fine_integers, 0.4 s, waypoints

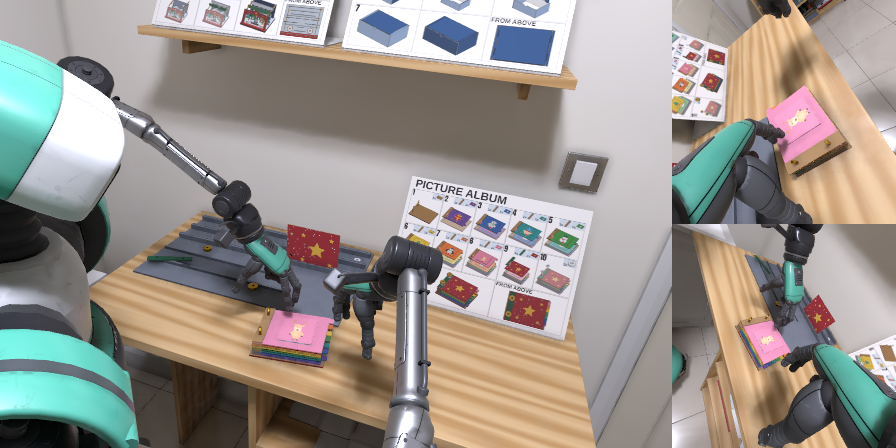R 482 19 167, -1 -2 -100, 6 100 -2, 86, tips 16 -4 124, 24 97 126, 6 97 125, -10 41 66, -21 39 60. L 409 271 86, -15 12 -98, -84 52 19, 96, tips 15 12 123, 24 -106 124, 6 -106 125, -10 -40 66, -22 -39 59. Base. Camera 147 -502 679, 42 78 -45, 89 -44 8
48166,1931,16748,-898,-31319,268,8582,1550,-361,12435,2373,9694,12553,609,9749,12534,-974,4073,6576,-2141,3889,5955,40858,27061,8588,14860,-26702,-2741,9600,1526,1208,12296,2385,-10596,12423,604,-10649,12543,-1007,-3962,6603,-2177,-3923,5925,0,0,0

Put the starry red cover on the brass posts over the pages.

48141,1924,16763,-899,-31325,270,8550,1555,-354,12438,2370,9707,12551,604,9763,12534,-975,4076,6591,-2091,3920,5966,40817,27201,13333,14946,-26600,-2615,9600,1518,1184,12354,2338,-10529,12468,598,-10669,12539,-1009,-3967,6618,-2157,-3922,5927,5,-5,-4
